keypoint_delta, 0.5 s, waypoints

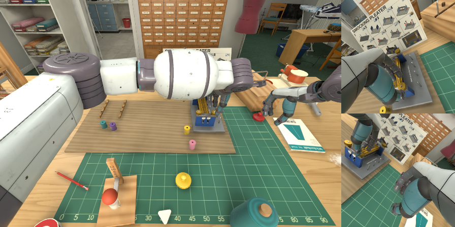R 416 421 459, 0 100 0, -16 0 99, 34, tips 21 30 153, 34 85 155, 9 85 154. L 205 447 547, 0 100 0, 18 0 -98, 34, tips 22 -31 153, 34 -85 155, 9 -85 154. Base. Head 0 41. Camera 584, 0 66 75, 100 0 0

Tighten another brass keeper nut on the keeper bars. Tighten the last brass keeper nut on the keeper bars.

R500500500501501496499501505t500500500i500500499m500500500 L499522497501501498498500506t500500500m500500500 B500500500 E500501
